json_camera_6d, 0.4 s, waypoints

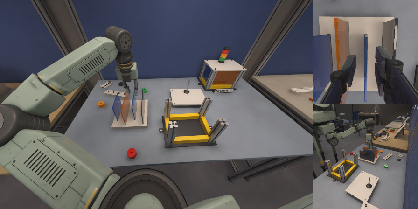R -129 -73 553, 0 61 80, 100 -4 4, 28. Base. Camera 499, 0 -71 -70
{"arm": {"position": [-0.129, -0.073, 0.553], "rotation": [-0.058, -0.795, 0.604, 0.998, -0.045, 0.036], "gripper": 0.028}, "base": [0.000, 0.000, 0.000]}

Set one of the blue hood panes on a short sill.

{"arm": {"position": [-0.128, -0.032, 0.593], "rotation": [-0.056, -0.795, 0.604, 0.998, -0.039, 0.042], "gripper": 0.028}, "base": [0.000, 0.000, 0.000]}
